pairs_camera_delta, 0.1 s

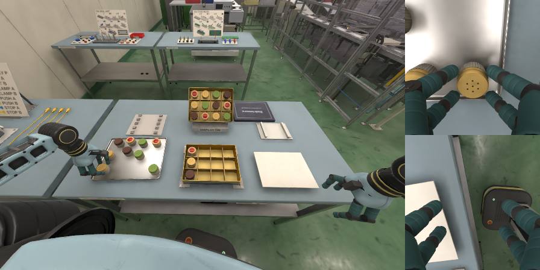R 425 205 423, 0 64 77, -17 75 -63, 70, tips 19 -43 131, 19 43 131, -19 43 131, -19 -43 131. L -442 140 586, 0 64 77, -2 76 -64, 32, tips 18 24 131, 19 -24 131, -19 -24 131, -19 25 131. Base. Head 15 50. Camera 1429, 0 -64 -77

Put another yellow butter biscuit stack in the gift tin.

R: position x=+0 y=+0 z=+0 rotation rx=-0.1 ry=+0.0 rz=+0.0 grip=-1 thumb thumb_x=+0 thumb_y=+0 thumb_z=-1 index index_x=+0 index_y=+0 index_z=+0 middle middle_x=+0 middle_y=+0 middle_z=+0 ring ring_x=+0 ring_y=+0 ring_z=+0 | L: position x=+0 y=+0 z=+0 rotation rx=+0.0 ry=+0.0 rz=+0.1 grip=-10 thumb thumb_x=+0 thumb_y=-6 thumb_z=+0 index index_x=+0 index_y=+5 index_z=+0 middle middle_x=+0 middle_y=+5 middle_z=+0 ring ring_x=+0 ring_y=-5 ring_z=+0 | base forward=+0 left=+0 turn_left=+0.0
